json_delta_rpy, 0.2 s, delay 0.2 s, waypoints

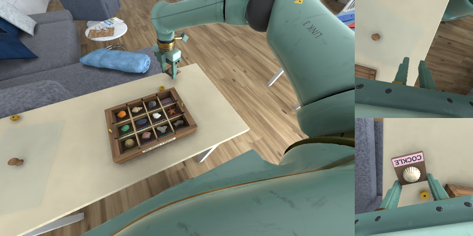R 631 -177 850, 0 -1 -100, -91 -41 1, 55. L 320 422 977, 0 0 -100, -100 -7 0, 22. Base. Camera 184 -27 1230, 46 -20 -86, -40 -92 0

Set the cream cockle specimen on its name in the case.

{"right": {"position": {"x": -1.2, "y": 0.7, "z": 18.4}, "rotation": {"roll": 1.4, "pitch": 0.4, "yaw": 11.0}, "grip": 0.41}, "left": {"position": {"x": 0.2, "y": 0.0, "z": -0.3}, "rotation": {"roll": 0.3, "pitch": -0.7, "yaw": -0.4}}, "base": {"forward": 0.1, "left": 0.0, "turn_left": 0.0}}
